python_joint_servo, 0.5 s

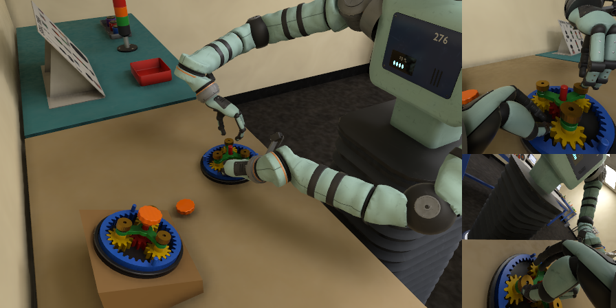R joints 43 58 -43 87 146 -109 -59, 403 -257 76, -4 7 -100, -54 84 8, 35, tips 13 15 105, 18 63 105, 4 63 105. L joints 47 9 -59 74 59 -38 59, 431 -175 16, -29 -63 -72, -90 43 -2, 1, tips 13 -28 105, 14 -47 105, 5 -37 62. Torso joints 331. Base. Camera 765 490 620, -35 -72 -60, -90 44 0
right.servo_j([0.756, 1.019, -0.759, 1.511, 2.555, -1.910, -1.031])
right.gripper.move(0.035)
right.move_thumb(0.013, 0.015, 0.105)
right.move_index(0.018, 0.063, 0.105)
right.move_middle(0.004, 0.063, 0.105)
left.servo_j([0.815, 0.162, -1.034, 1.300, 1.024, -0.668, 1.032])
left.gripper.move(0.001)
left.move_thumb(0.013, -0.028, 0.105)
left.move_index(0.014, -0.047, 0.105)
left.move_middle(0.005, -0.037, 0.062)
torso.move(0.331)
base.move(0.000, 0.000, 0.000)

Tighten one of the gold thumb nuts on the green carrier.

right.servo_j([0.885, 0.903, -0.884, 1.305, 2.724, -2.218, -1.170])
right.gripper.move(0.036)
right.move_thumb(0.012, 0.015, 0.105)
right.move_index(0.018, 0.063, 0.106)
left.servo_j([0.809, 0.151, -1.043, 1.276, 1.014, -0.657, 1.020])
left.gripper.move(0.000)
left.move_thumb(0.005, -0.033, 0.103)
left.move_index(0.013, -0.046, 0.104)
left.move_middle(0.005, -0.036, 0.062)
